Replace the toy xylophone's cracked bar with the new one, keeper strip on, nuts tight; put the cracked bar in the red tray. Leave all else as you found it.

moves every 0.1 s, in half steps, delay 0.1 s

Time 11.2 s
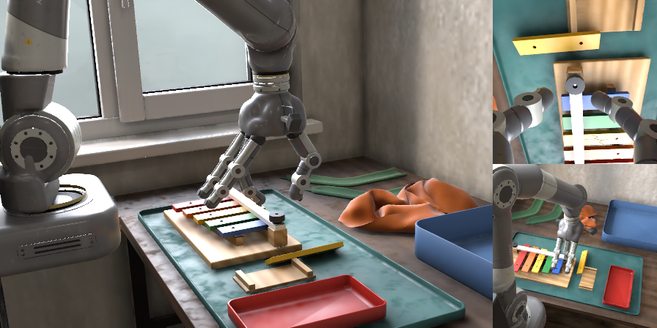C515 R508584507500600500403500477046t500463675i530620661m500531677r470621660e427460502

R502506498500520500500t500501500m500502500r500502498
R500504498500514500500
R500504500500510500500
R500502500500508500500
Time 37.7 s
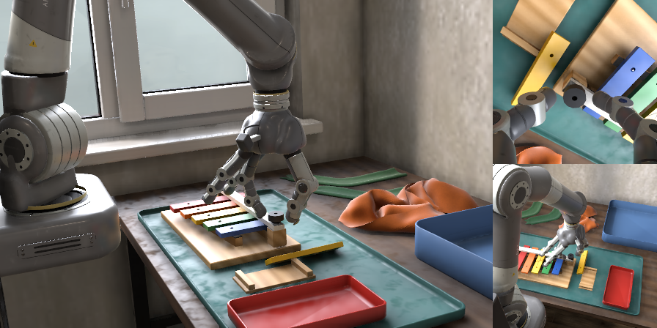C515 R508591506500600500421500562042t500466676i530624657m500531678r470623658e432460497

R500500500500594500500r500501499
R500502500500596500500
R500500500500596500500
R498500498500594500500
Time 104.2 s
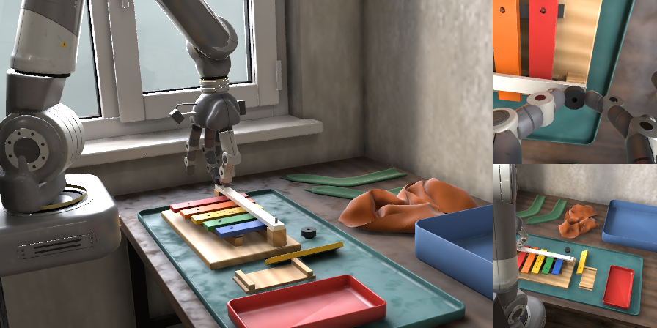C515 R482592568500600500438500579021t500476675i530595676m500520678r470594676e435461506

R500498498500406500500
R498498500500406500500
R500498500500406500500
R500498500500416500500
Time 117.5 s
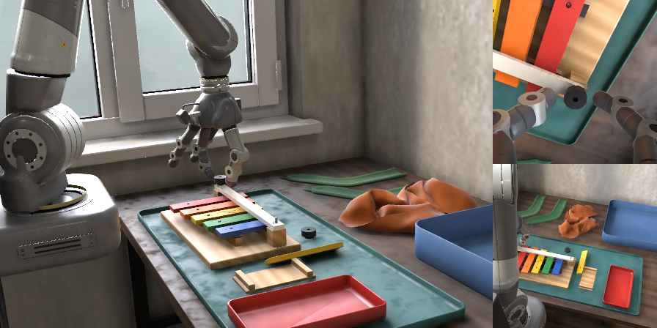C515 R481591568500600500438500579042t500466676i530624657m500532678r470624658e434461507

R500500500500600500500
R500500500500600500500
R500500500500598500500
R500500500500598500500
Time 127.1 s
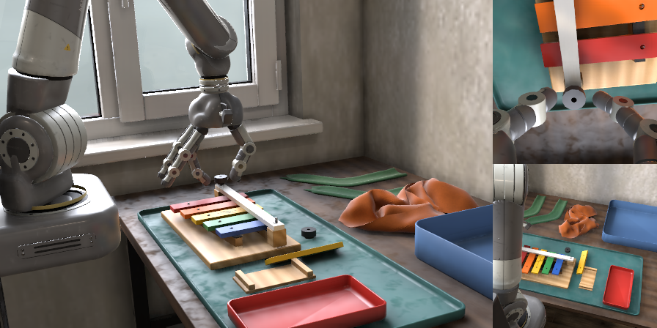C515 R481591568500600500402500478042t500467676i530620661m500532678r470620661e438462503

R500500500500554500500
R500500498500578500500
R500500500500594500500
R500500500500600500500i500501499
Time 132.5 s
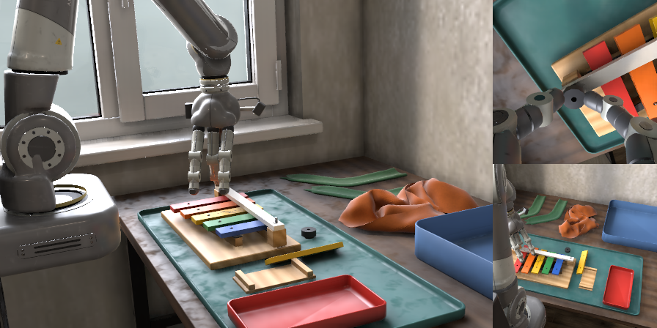C515 R481591568500600500501500400021t500476675i530604672m500520677r470604672e430460511

R500500502500408500500
R500500502502408500500i500496502r500496502
R500500500502406500500
R498498500500406500500
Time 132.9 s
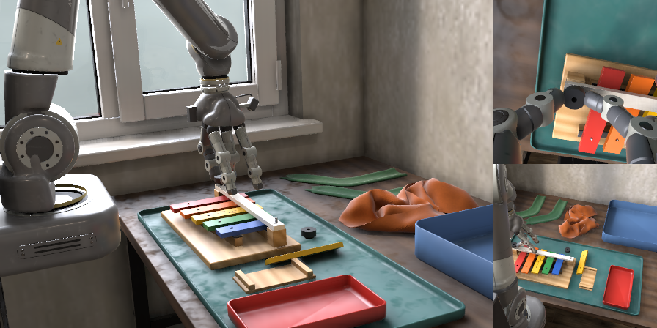C515 R481591567500600500567500425021t500476675i530597676m500520678r470598675e430460511

R498498502500408500500i500499500m500472487r500498501
R500500502500408500500
R500500500500406500500i500498501r500498501
R500500500500406500500
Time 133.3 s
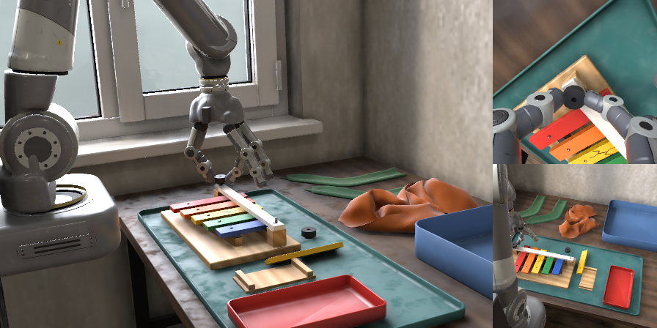C515 R481591568500600500599500488021t500476675i530596676m500520678r470597676e430460510

R500500500500406500500
R500500500500406502500e509502491
R500500500500408502500
R500500498500408500500
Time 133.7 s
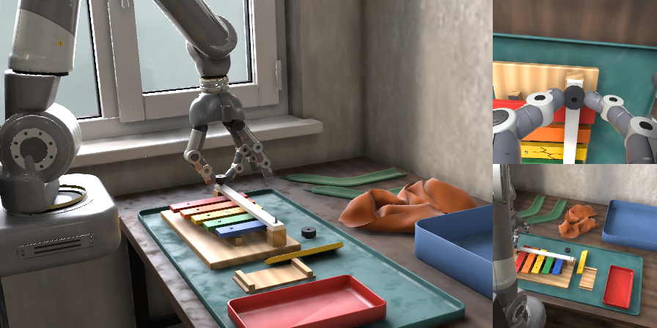C515 R482591568500600500583500556021t500476675i530595677m500520678r470596676e431461509

R498498500500406500500
R498500500500406500500
R500500498500408500500
R500500498500408500500
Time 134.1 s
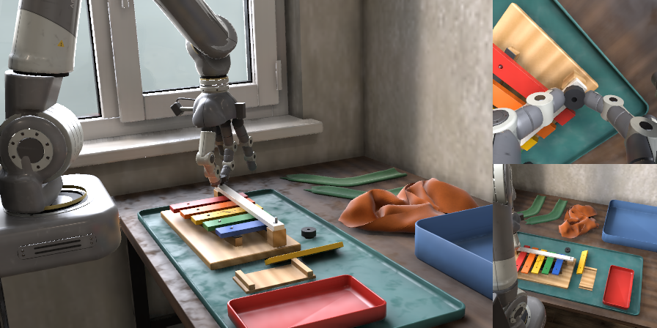C515 R482591568500600500525500597021t500476675i530595677m500520678r470596676e432461508

R500500498500408500500
R500500500498406500500
R500500500498406500500e513500491
R500500498500408500500
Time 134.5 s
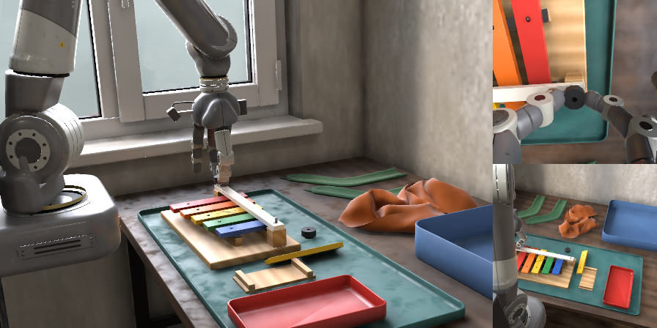C515 R481591568500600500455500589021t500476675i530595677m500520678r470596676e433461507

R500498498500408500500
R500498498500406500500
R502500498500406500500
R500500498500408500500
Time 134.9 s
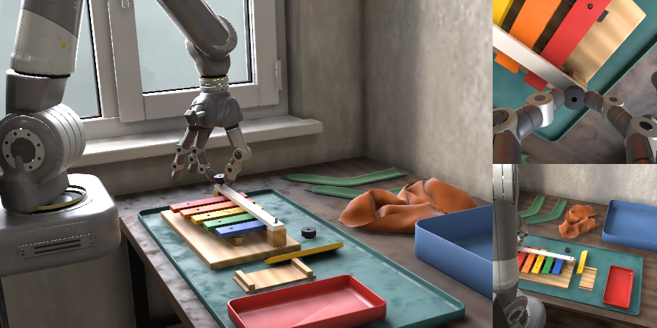C515 R481591568500600500411500545021t500476675i530595677m500520678r470596676e434461506

R500498500500408500500e515502487
R502500500500424500500
R502500500500444500500
R500498500500468498500
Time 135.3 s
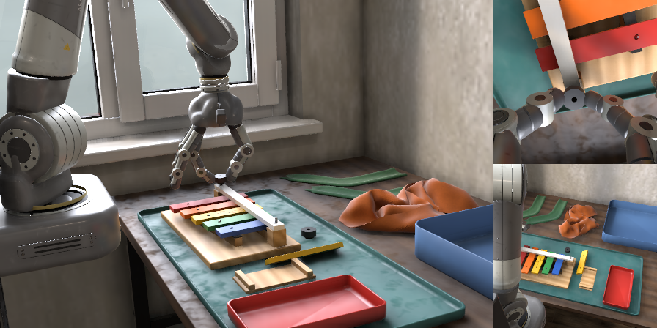C515 R481591568500600500402500480021t500476675i530595677m500520678r470596676e438462503

R500494500
R502494500500498500500
hold
hold
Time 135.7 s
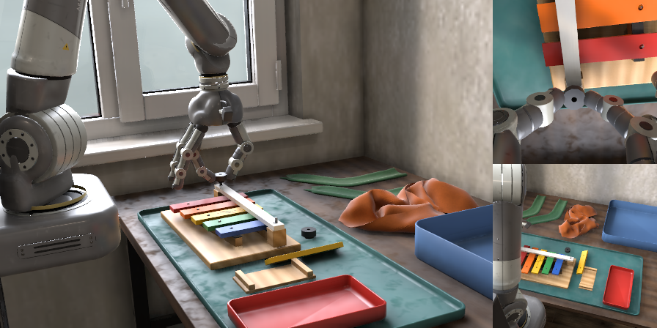C515 R481590568500600500403500475021t500476675i530595677m500520678r470596676e437462503

hold
R500494500
R500486500
R500478500500502500500
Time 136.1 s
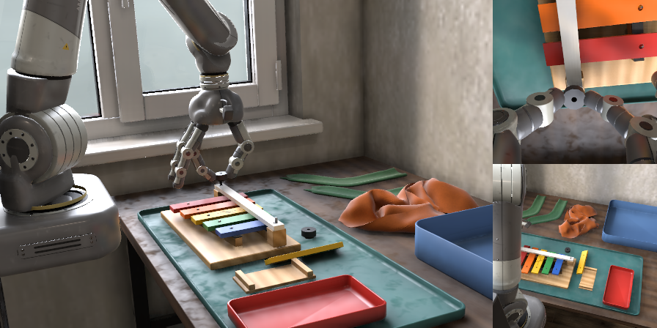C515 R481589568500600500403500475021t500476675i530595677m500520678r470596676e436461503

R504472498500506500500
R510476497500518500500
R519484493500528500500
R523494492500534500500
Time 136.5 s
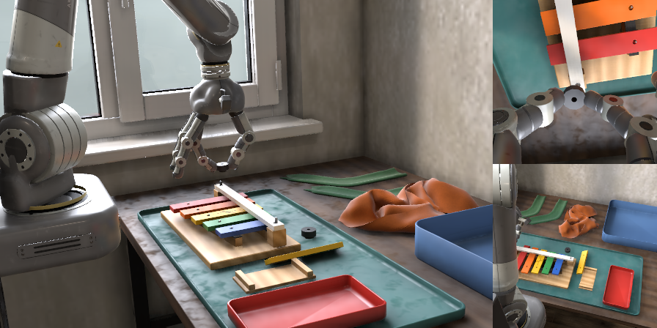C515 R484584568500600500401500487021t500476675i530595677m500520678r470596676e431460504

R521500491500534500500
R520502493500534500500
R525502492500534500500
R522504494500534500500
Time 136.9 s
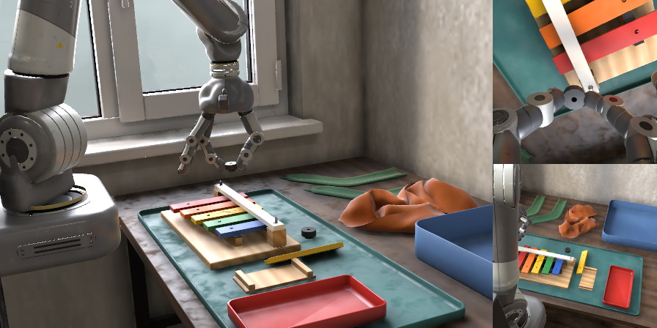C515 R489584566500600500401500514021t500476675i530595677m500520678r470596676e434461503

R520504493500534500500
R520502493500534500500
R522502494500534500500
R523502492500534498500
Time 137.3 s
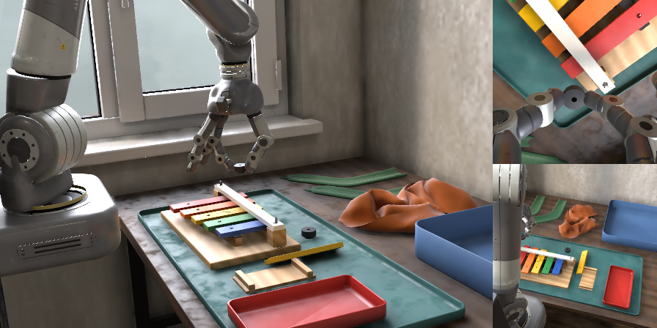C515 R493585564500600500408500540021t500476675i530595677m500520678r470596676e438462503

R523502492500532498500
R522502494500532500500
R522504496500534500500
R522504494500534500500
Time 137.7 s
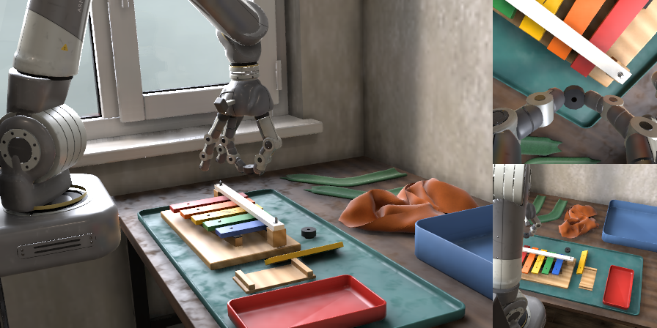C515 R499585563500600500422500562021t500476675i530595677m500520678r470596676e441463503

R520502493500534500500
R520502493500534500500
R522500494500534500500
R522502494500534500500
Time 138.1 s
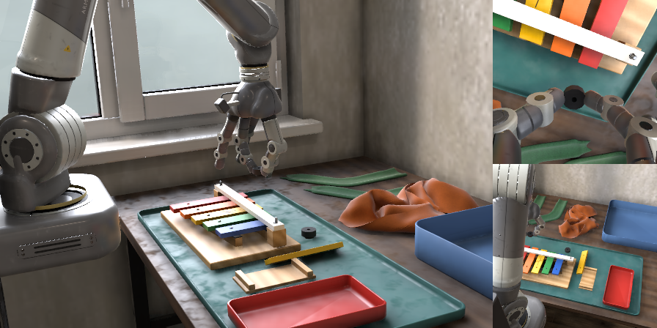C515 R503586561500600500441500581021t500476675i530595677m500520678r470596676e444464503

R522508494498534500500
R522520494500532500500
R518532495500530498500
R512546495500518498500
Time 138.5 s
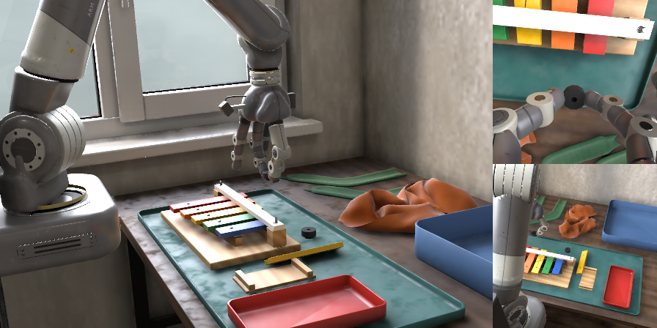C515 R508590560500600500463500593021t500476675i530595677m500520678r470596676e449466503

R502558498500506500500
R498560500
R498554500e536520500
R498538500
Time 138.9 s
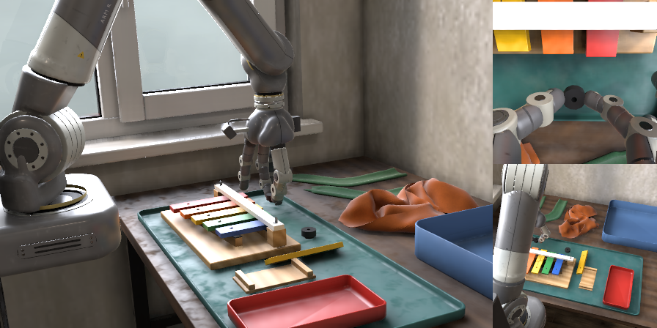C515 R508603560500600499466500594021t500476675i530595677m500520678r470596676e458470504

R500522498
R500510500
R500506500
hold
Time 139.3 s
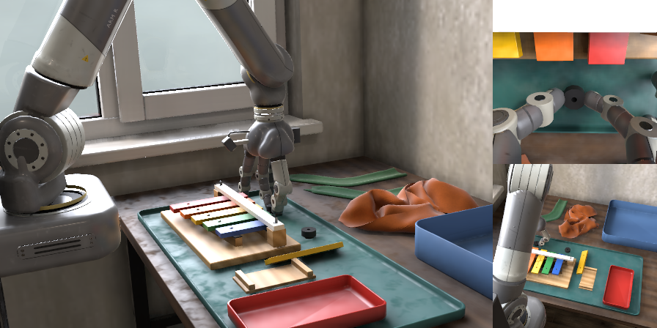C515 R508606559500600500465500594021t500476675i530595677m500520678r470596676e460471504

hold
Rt500513495m500478491
Rt500504499m500492498
Rt500499500m500501500
Rt500498500m500502500
Rt500497500m500503500
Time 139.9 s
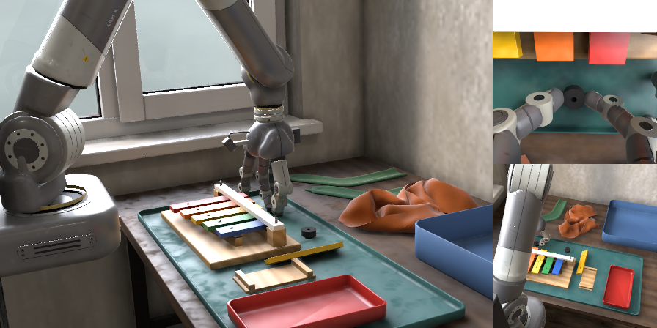C515 R508606559500600500465500594024t500474675i530595677m500521678r470596676e460471504

Rt500496500m500504500
Rt500490500i500514492m500511500r500514492
Rt500489500i500517491m500513500r500517490
Rt500489500i500519489m500512500r500516490
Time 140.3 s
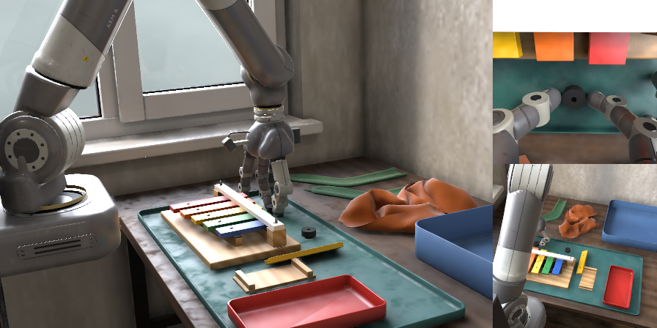C515 R508606559500600500465500594037t500468676i530601673m500528678r470603673e460471504

Rt500497500i500515489m500508500r500515489
Rt500502500i500512490r500512490
Ri500509492r500509492
Ri500508493m500501500r500505496
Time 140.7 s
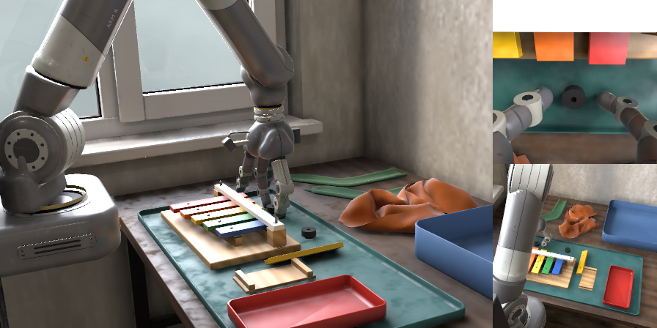C515 R508606559500600500465500594051t500463676i530617663m500537678r470621660e460471504

Ri500503497m500499500r500503498
Rt500505499i500503497m500492499r500500501
R500498500t500512497i500499500m500480495r500493506
R502484498t500520495i500497502m500470491
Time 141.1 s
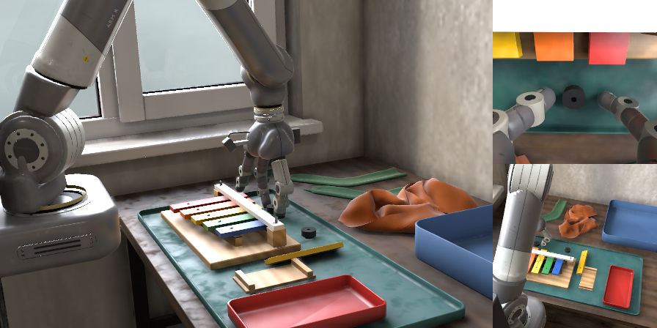C515 R508606559500600500465500594044t500467675i530618662m500533677r470625657e460471504

R502466498t500497501i500507494m500503502r500502498
R500448500i500512490r500505496
R500436500t500489503i500512490m500516505
R500430498500496500500t500493501i500505496m500507501r500505496
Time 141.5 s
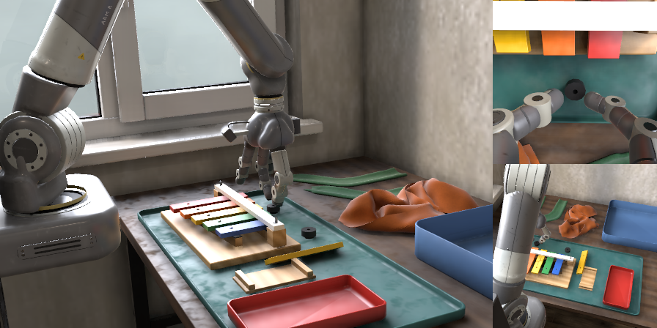C515 R509597559500600500465500594036t500470675i530622659m500529678r470620661e452467503

R498432494500488500500t500495500m500504500r500504496
R493446487500480502500t500497500
R489464483498472502500t500497500m500503500r500503497
R487478481498466502500r500505496
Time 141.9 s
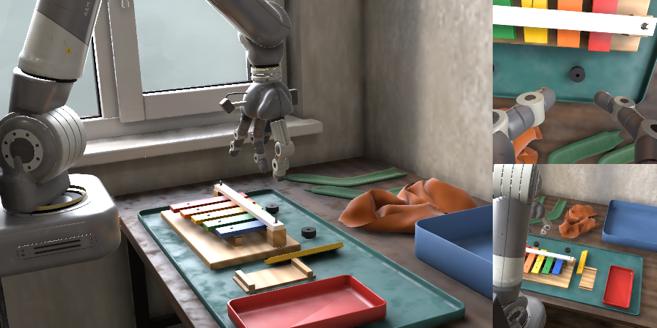C515 R508584557500600500455500589046t500464676i530623658m500534678r470621660e443463502

R487484481500466500500t500497500i500502498m500503500
R487488481500466500500m500502500r500503497
R487490481500466500500t500497500m500502500
R489492483500468502500
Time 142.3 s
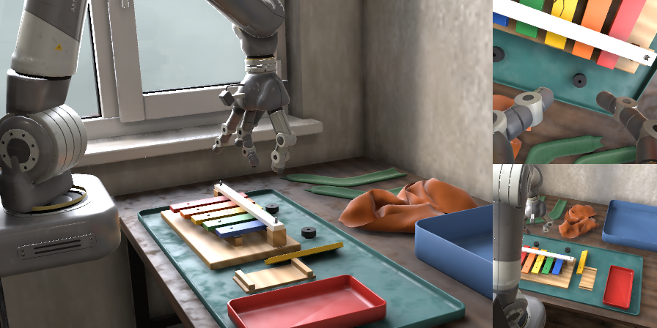C515 R505581553501600500432500574051t500462676i530623659m500536678r470625657e436461501

R489494483500468502500t500497500m500502500
R489494481500466500500m500502500
R489494479498466500500t500497500m500503500
R489494481498468500500
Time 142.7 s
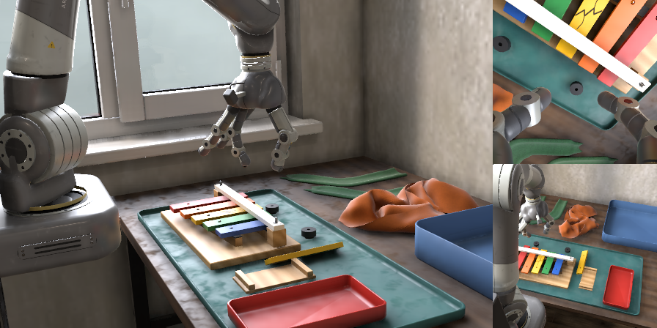C515 R502579549501600500416500554056t500459675i530623659m500538678r470625657e430460502

R489496483500468500500t500497500m500503500
R489494481500466500500
R487494481500466500500t500497500m500503500
R489494479500468500500m500502500
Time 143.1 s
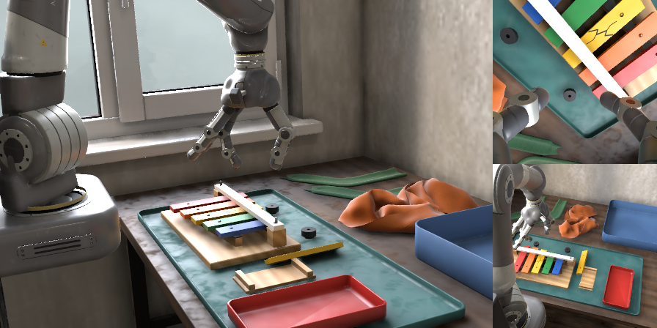C515 R500578545501600500405501530061t500457675i530623659m500541678r470625657e424459504

R489496481500470502500
R493496489500482502500
R498498496500494500500
hold
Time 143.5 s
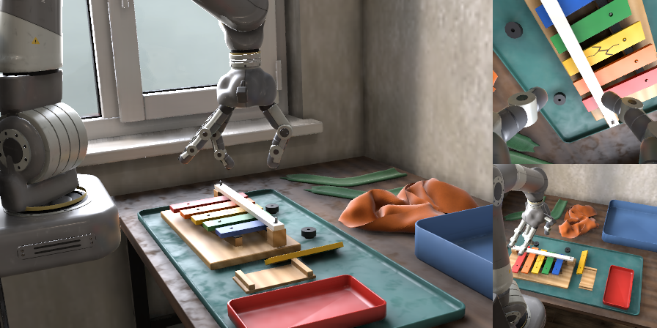C515 R498577542500600500401500513064t500455675i530623659m500542678r470625657e420459505

hold
hold
hold
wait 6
Re499500508
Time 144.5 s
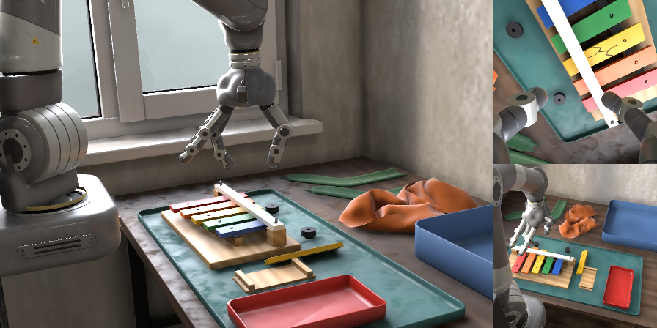C515 R498577542500600500401500513064t500455675i530623659m500542678r470625657e420459505

Re495500514
Re493500522
R498504498498496502500t500499500m500501500e502500506
R494506494498488502500e525502452
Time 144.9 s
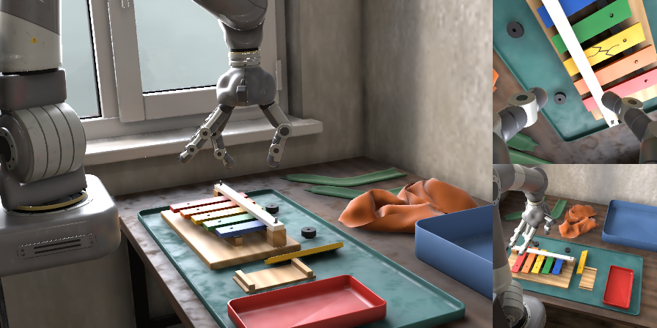C515 R498577542500600500401500513064t500455675i530623659m500542678r470625657e419459506

R495500490500482500500
R493492487500474498500t500498500m500502500
R493486483502468498500e529510392
R491490481502468500500t500498500m500502500e526514412
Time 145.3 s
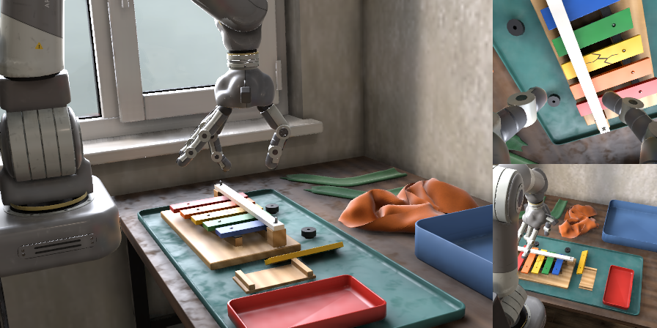C515 R496576540500600500400500496067t500454675i530623659m500544678r470625657e426460488

R491498487500472500500e520514435
R493498489498480500500e515512455
R494498494498490500500m500501500
hold
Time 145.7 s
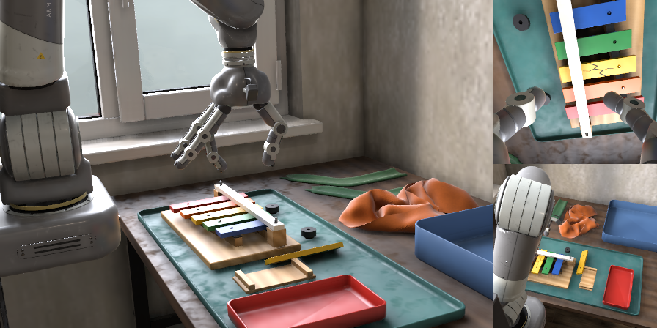C515 R495576537501600500402501481068t500453675i530623659m500545678r470625657e429463478

hold
hold
hold
Rt500493503i500499501m500506502r500496504
Rt500479505i500488509m500516503r500486511
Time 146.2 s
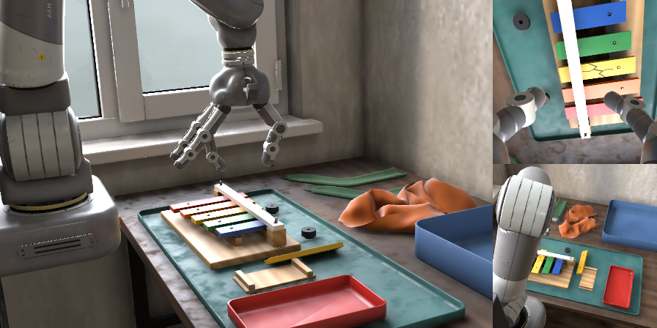C515 R495576537501600500402500480069t500453675i530623659m500545678r470625657e429463477

Rt500466503i500481513m500532502r500475517
Rt500465499i500473516m500533500r500471517
Ri500478511m500529497r500478511
hold
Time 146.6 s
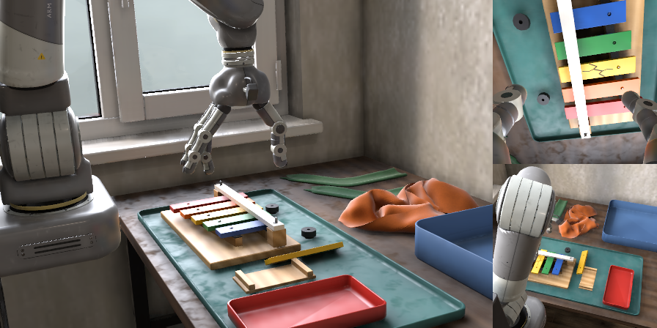C515 R495576537501600500402500480137t500419679i530600674m500579681r470598675e429463477

Rt500490497
Rt500494498
Rt500500499i500495501m500497500r500495501
R500508500500496500500t500504500i500494501m500496500r500494501e508504495
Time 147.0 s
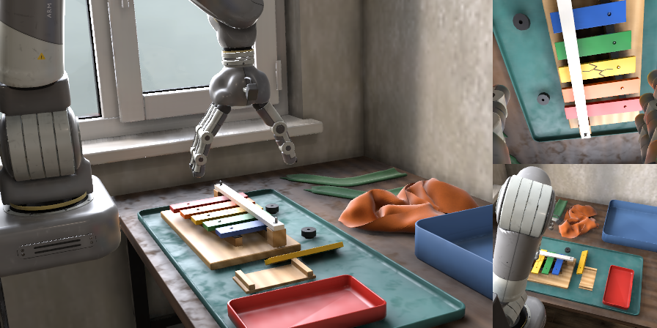C515 R495576537501600500402500480153t500408676i530591678m500590678r470591678e429463477

R500518500500492500500t500507500i500492500m500493500r500492500
R498530500500488500500t500511500i500489500m500489500r500489500e529510482
R498540500500484500500t500510499i500489499m500489499r500489499e544518471
R500544500502482500500t500508499i500489499m500490499r500489499e550522469
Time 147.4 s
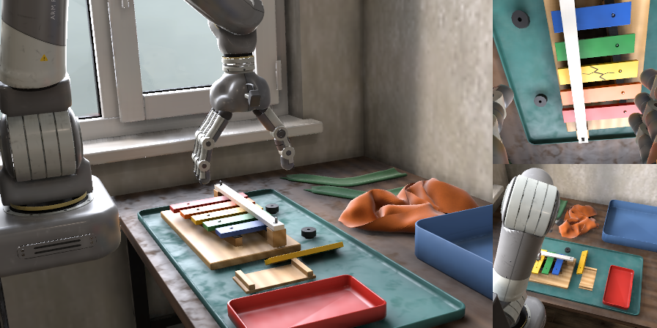C515 R494581537500600500404500473137t500418677i530578679m500579679r470578679e436465474

R500544500500482500500t500506499i500489499m500490499r500489499e548524471
R498538500500486500500t500506500i500488500m500488500r500488500
R498534500500492500500t500507500i500487500m500487500r500487500
R500528500t500508500i500487501m500487501r500487501
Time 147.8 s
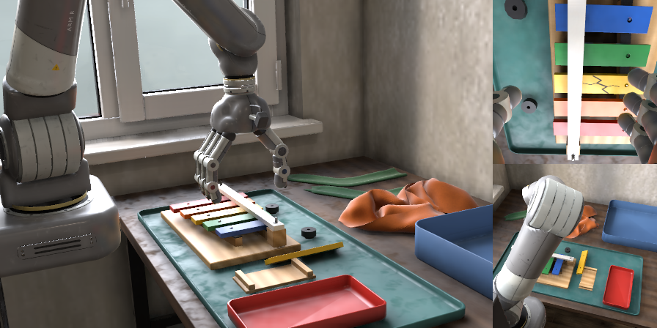C515 R494589537500600500407500463119t500425676i530566678m500567678r470566678e443469470

R500524500t500509499i500487500m500488500r500487500
R500518500t500509500i500488500m500488500r500488500
R500512500t500510500i500488500m500488500r500488500
R500506500t500511500i500488500m500488500r500488500
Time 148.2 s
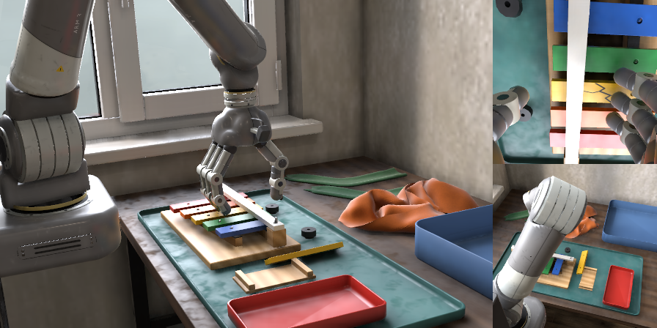C515 R494595537500600500408500462092t500436676i530549678m500550678r470549678e447470471

Rt500512500i500488500m500488500r500488500
Rt500511500i500488500m500488500r500488500
Rt500504500i500495500m500495500r500495500
Rt500505500i500495500m500495500r500495500
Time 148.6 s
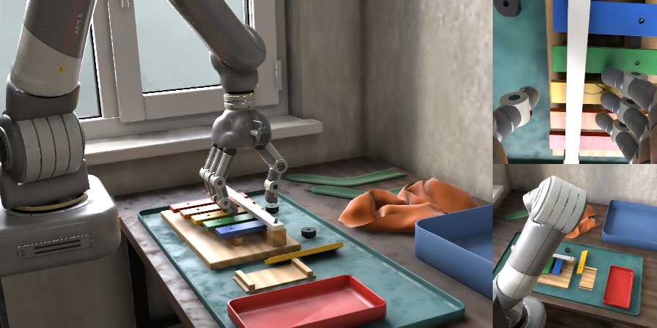C515 R494595537500600500408500462070t500447676i530537678m500539678r470536678e447470471

Rt500505500i500495500m500495500r500495500
hold
Rt500505500i500495500m500495500r500495500
Rt500505500i500495500m500495500r500495500
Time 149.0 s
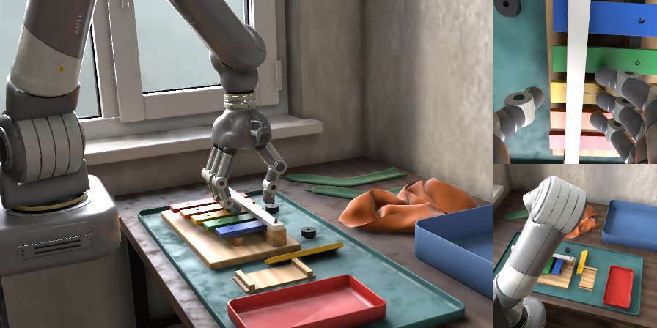C515 R494595537500600500408500462059t500452676i530530678m500534678r470530678e447470471

Rt500505500i500495500m500495500r500495500
Rt500505500i500495500m500495500r500495500
Rt500505500i500495500m500495500r500495500
Rt500505500i500495500m500495500r500495500
